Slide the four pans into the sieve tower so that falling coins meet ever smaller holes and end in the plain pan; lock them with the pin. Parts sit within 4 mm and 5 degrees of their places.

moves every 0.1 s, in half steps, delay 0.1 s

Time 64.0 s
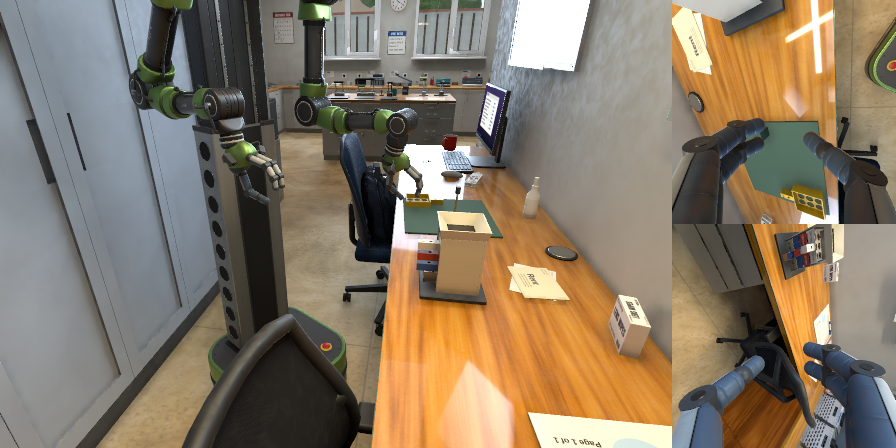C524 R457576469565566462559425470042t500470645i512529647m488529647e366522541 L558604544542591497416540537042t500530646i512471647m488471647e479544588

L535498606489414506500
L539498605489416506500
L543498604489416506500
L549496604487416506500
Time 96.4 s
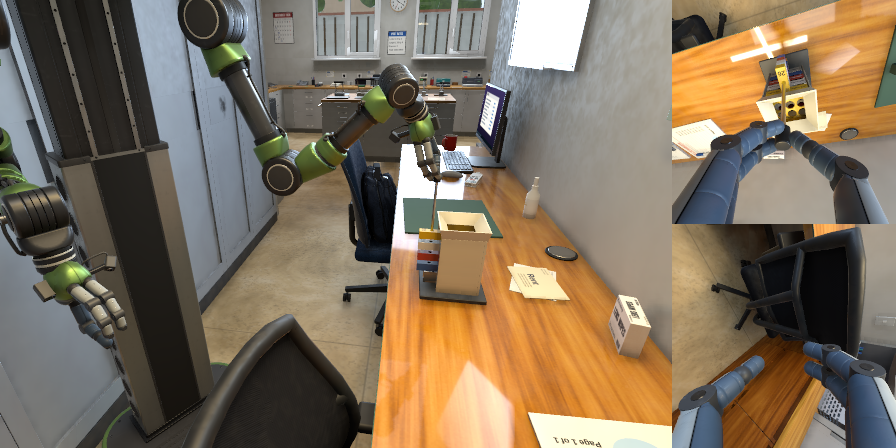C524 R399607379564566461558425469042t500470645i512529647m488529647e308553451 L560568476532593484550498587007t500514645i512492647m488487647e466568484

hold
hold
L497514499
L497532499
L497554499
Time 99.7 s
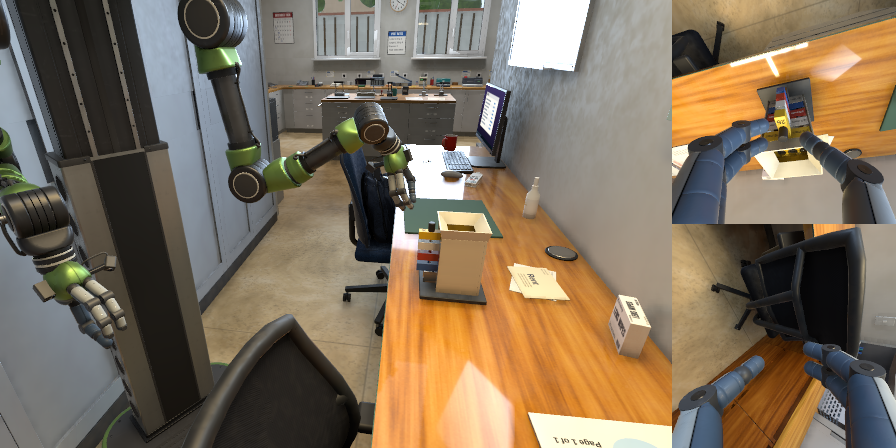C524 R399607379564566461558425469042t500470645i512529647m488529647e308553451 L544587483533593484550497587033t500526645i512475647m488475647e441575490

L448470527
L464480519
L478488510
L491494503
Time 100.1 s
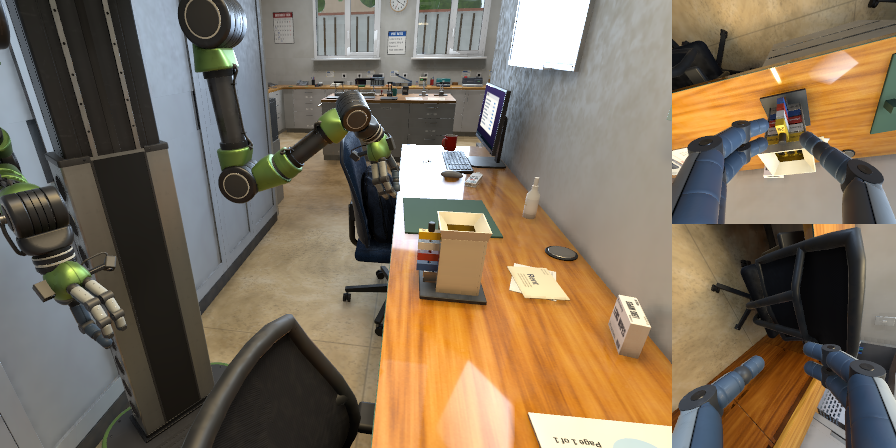C524 R399607379564566461558425469042t500470645i512529647m488529647e308553451 L535582488533593484550497587033t500526645i512475647m488475647e435575491

hold
hold
hold
hold
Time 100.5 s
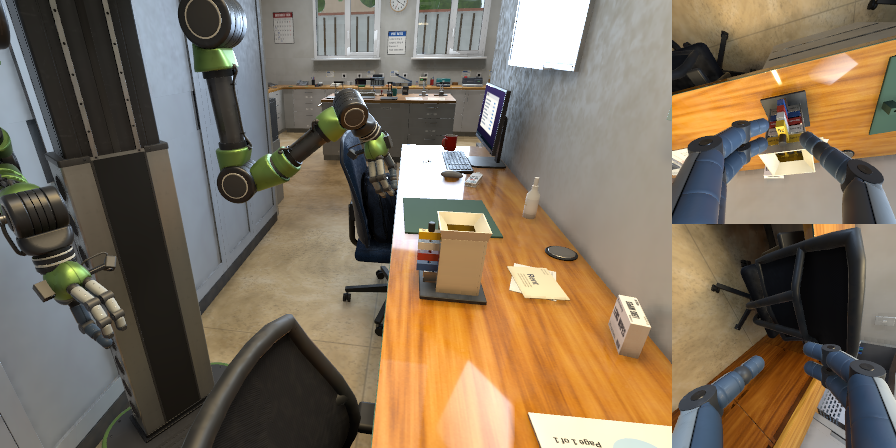C524 R399607379564566461558425469042t500470645i512529647m488529647e308553451 L534581489532593484550498587033t500526645i512475647m488475647e435575491

hold
L500500500
hold
hold
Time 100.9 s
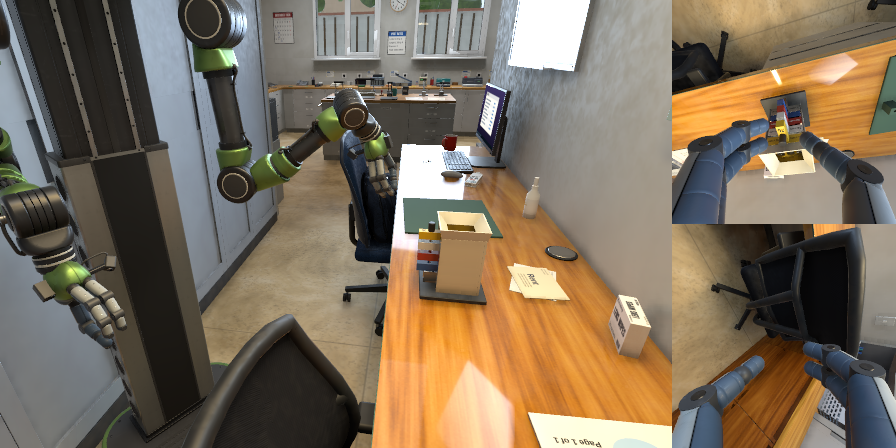C524 R399607379564566461558425469042t500470645i512529647m488529647e308553451 L534581489532593484550498587033t500526645i512475647m488475647e435575491

hold
hold
hold
hold
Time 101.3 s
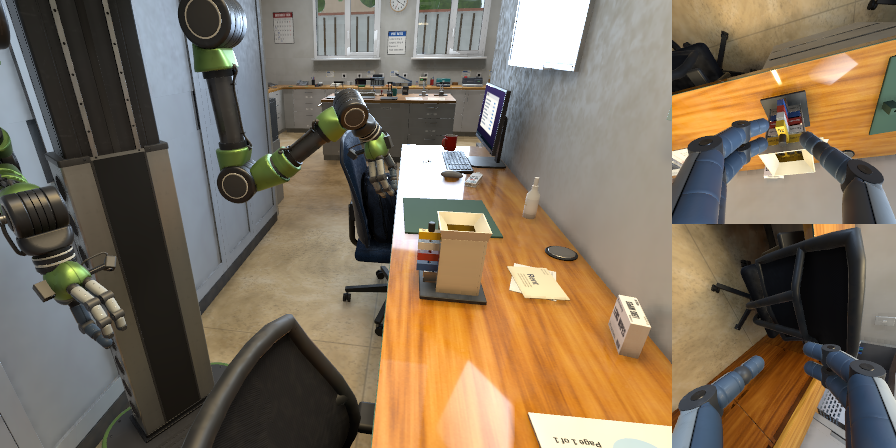C524 R399607379564566461558425469042t500470645i512529647m488529647e308553451 L534581489532593484550498587033t500526645i512475647m488475647e435575491

done
